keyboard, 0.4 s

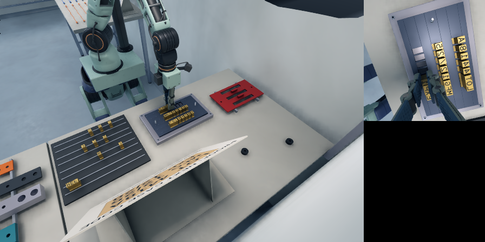R -50 569 586, 0 100 0, 54 0 -84, 13. Base. Camera 618, 1 76 65, 100 -1 0

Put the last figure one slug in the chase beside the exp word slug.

> f3 z14
